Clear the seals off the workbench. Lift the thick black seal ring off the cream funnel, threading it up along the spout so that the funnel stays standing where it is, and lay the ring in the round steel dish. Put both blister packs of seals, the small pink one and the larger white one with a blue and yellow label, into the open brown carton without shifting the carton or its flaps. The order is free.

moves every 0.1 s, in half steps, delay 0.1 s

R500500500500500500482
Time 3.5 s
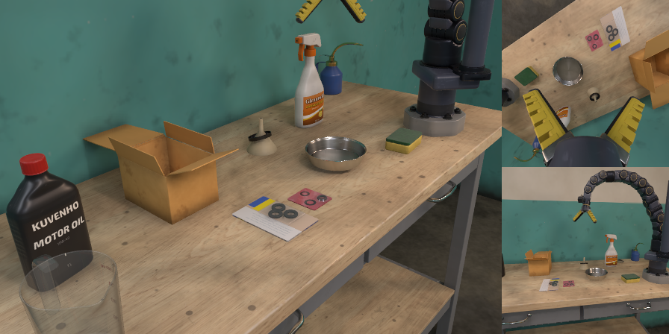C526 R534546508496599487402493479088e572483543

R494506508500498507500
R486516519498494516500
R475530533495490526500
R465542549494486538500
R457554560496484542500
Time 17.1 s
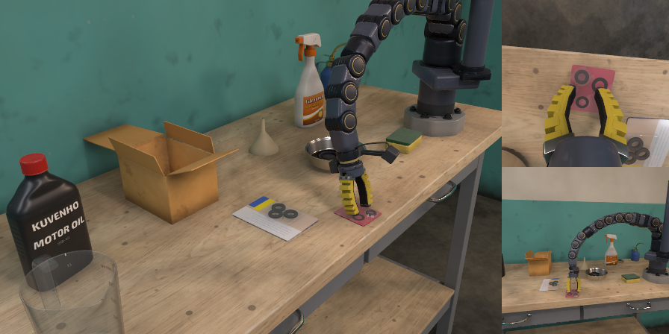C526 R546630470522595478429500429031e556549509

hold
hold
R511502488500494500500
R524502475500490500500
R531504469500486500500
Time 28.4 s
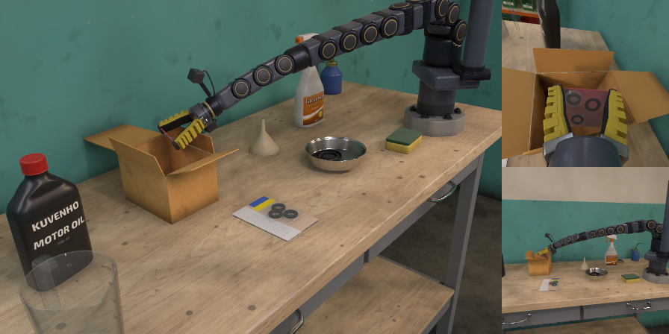C526 R449597493419541458450487585056e533564532

hold
hold
hold
hold
R500476500502500501471
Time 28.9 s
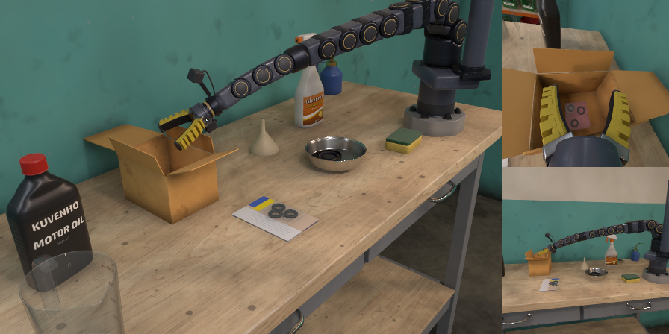C526 R449597493419541458450488585065e533564533

R503452500503500500500
R524444501509498492500
R552452501516494485500
R577470498523490477500
R592496494525488471500
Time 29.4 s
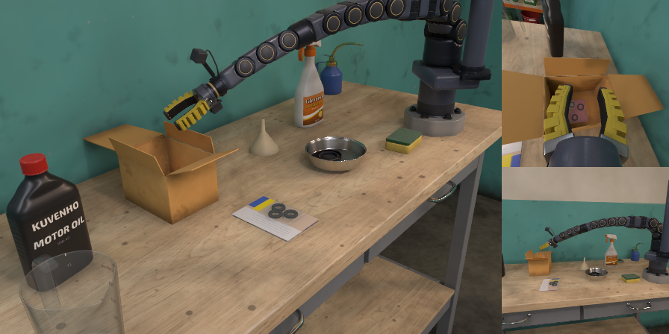C526 R455586493422547459447485583038e536546532

R598508489526486469500
R599516485526484469500
R594526478521482473500
R587534471515482474500
R579548465511482476500
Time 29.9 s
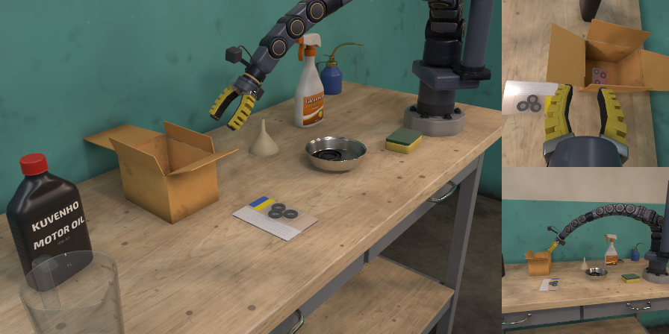C526 R481589489444574462431484571038e548531529

R569558459504482481500
R556570459499484484500
R544578458497486488500
R534580458496488492500
R526576462494490495500
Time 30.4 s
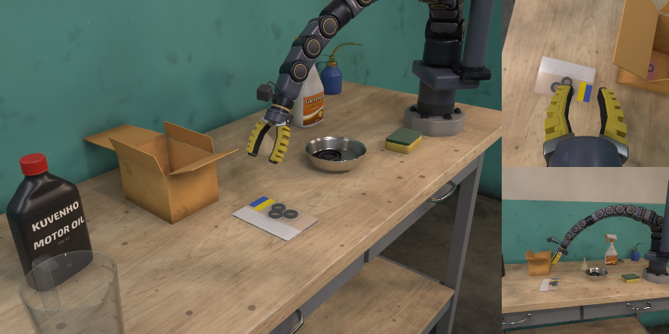C526 R499606478464583458419495559038e550537522

R520564470494492495500
R513542480
R507522490498498499500
hold
hold
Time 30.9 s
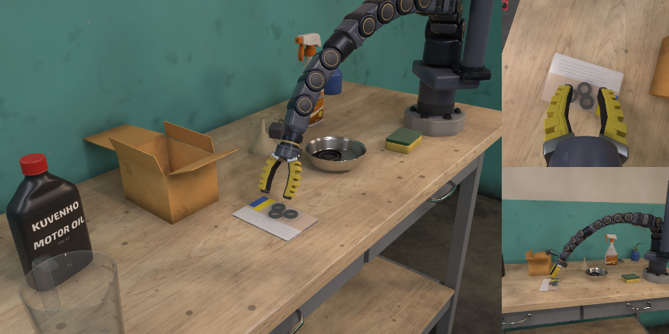C526 R504620471470583453416500554038e551549517

hold
hold
R501518498
R502534497
R504534498
R503528500
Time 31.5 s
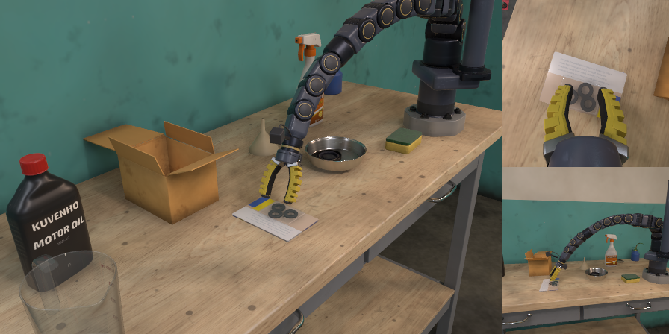C526 R504624471470583452416500554038e551553517

R500524500
R500522500
hold
R502506501
R502506501500500500497
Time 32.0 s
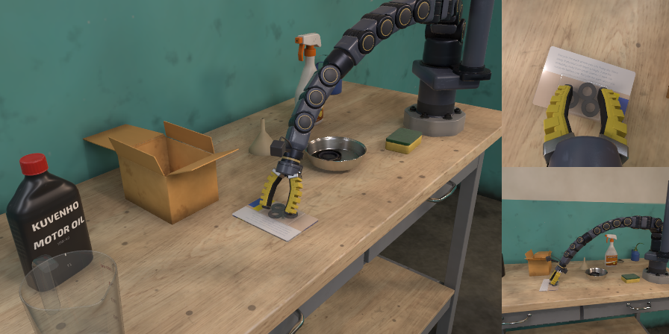C526 R504629470470582452416500554038e551557516

hold
hold
hold
hold
hold
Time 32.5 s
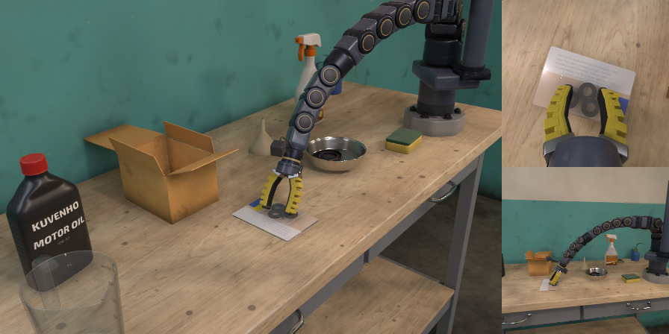C526 R504629470469582452416500554038e551557516

hold
R514504508504490498500
R527504518505480496500
R538506526508470496500
R543506533511462496500
R545506539514458495500
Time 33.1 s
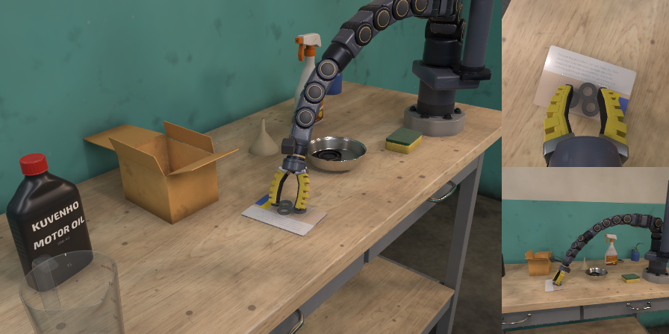C526 R510629474479585451408500538037e549554519

R545506544515456496500
R543506545515456496500
R541506549515456496500
R535506549516456499500
R530506550517458500500
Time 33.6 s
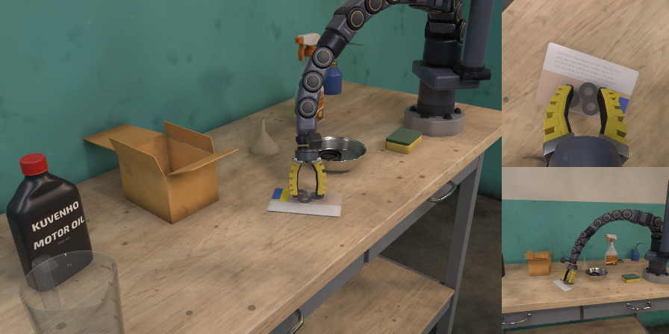C526 R521629486500591458400499499037e547547525

R526508542514468501500
R517508533510476500500
R510506520
hold
hold
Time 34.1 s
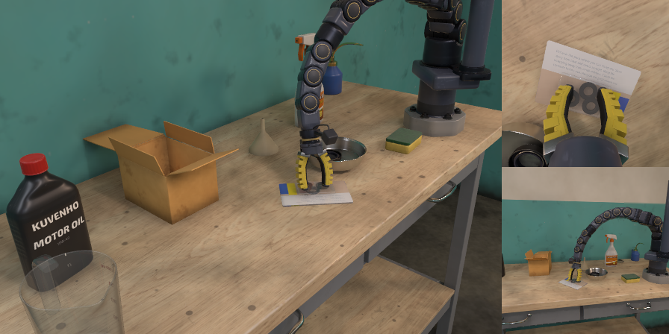C526 R526629494508594466403500477037e545543529

hold
R502486501502498501520
R502464501502494504500
R500458497502482514500
R500468497505470524500
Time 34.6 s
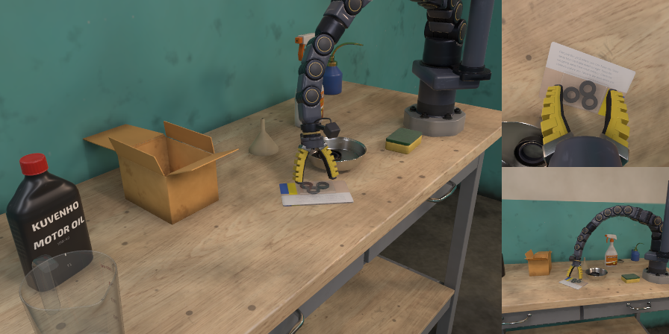C526 R526624494506594468404497473059e546540529

R502478497508462529500
R501484496511458531500
R502490497513458532500
R506494499514458531500
R504496498515456529500
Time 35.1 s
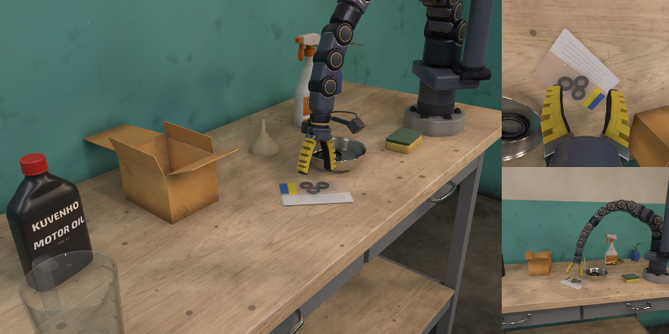C526 R527619493490597476424477439059e552532525

R506500499518458526500
R510502500521458526500
R510504503522458527500
R512504504523458525500
R515502504526458522500
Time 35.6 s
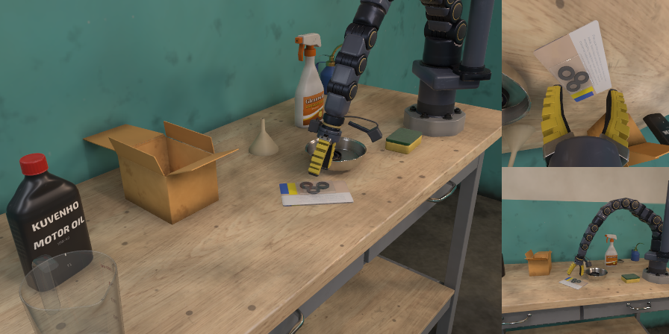C526 R528620494472595487463477410059e562531518

R518500506527460521500
R518498509528462519500
R516496509525468514500
R511496508518478509500
R508500506511488506500
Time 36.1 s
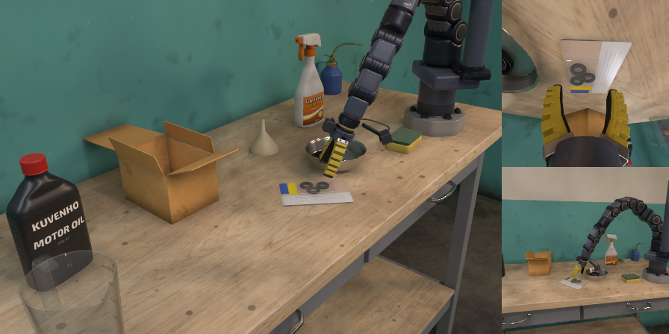C526 R532619496459591498498497400059e574533512

hold
hold
hold
R499522502
R498542503
R498544503
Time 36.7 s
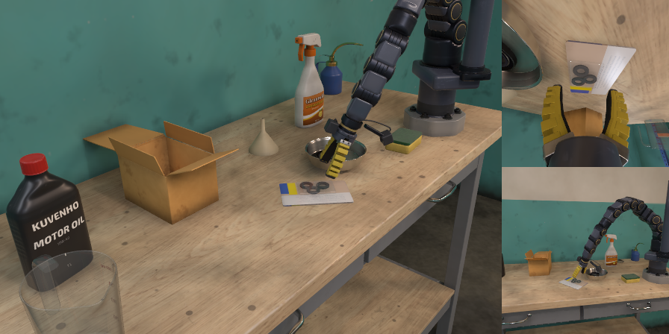C526 R533621497458591499502500400059e576535511

R497536500
R499530502e487524500
R499524502
R500514500
hold
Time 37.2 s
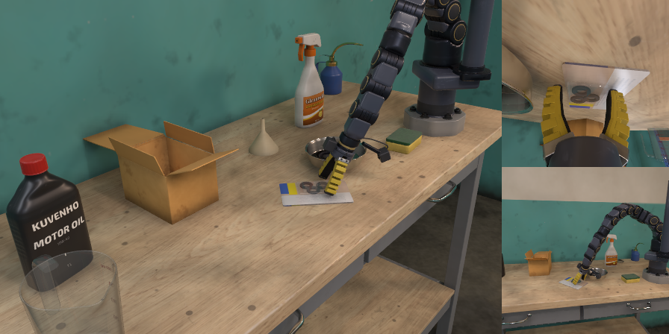C526 R532631497458591499502500400059e574543512

hold
R502502501501500498471
hold
R500502503
hold
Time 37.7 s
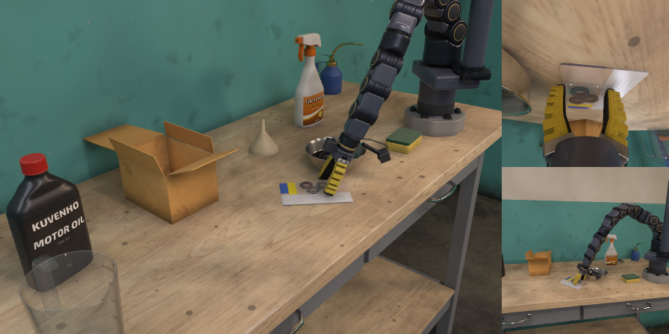C526 R533631497458591499501499400052e574543512

hold
hold
R499496502
R499484502
R498468499
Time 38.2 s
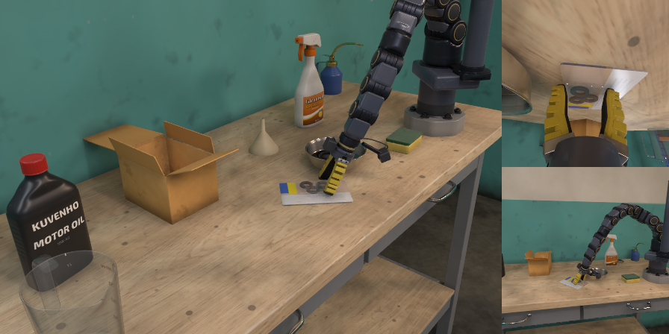C526 R533630497458591499502500400050e574543512

R498456499
R501454498
R501460498
R500476500
hold
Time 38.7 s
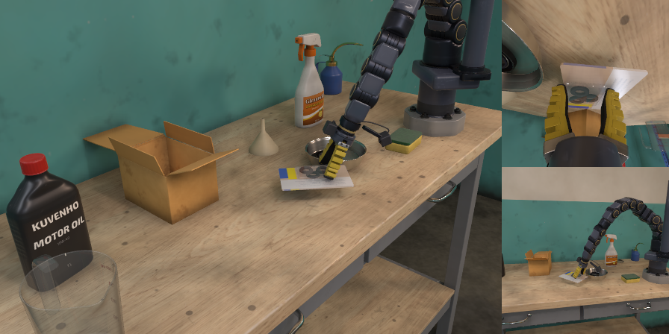C526 R532620497459591499502500400050e575533512

R502500501
hold
R497498500499502502500
R486490499492510501500
R474478498483520500500
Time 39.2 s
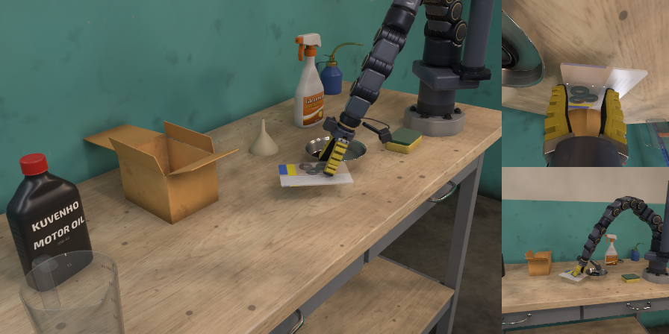C526 R532618497458591499500499400050e575532512

R460468497472532497500
R448460496465540496500
R442454494462542497500
R439450494461544495500
R439446494461546495500
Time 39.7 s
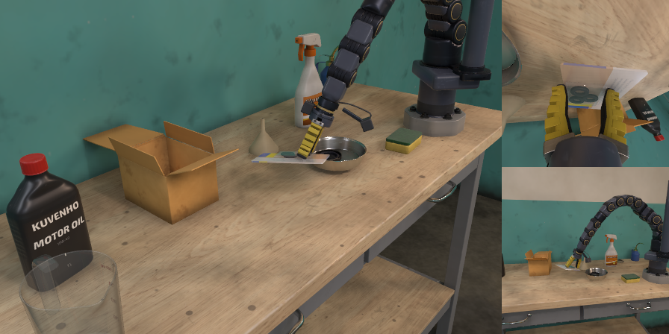C526 R519608496458590486467471410050e566526518

R439444494462544494500
R441444495462544494500
R441446495462544494500
R440446493462544494500
R439444494462544494500
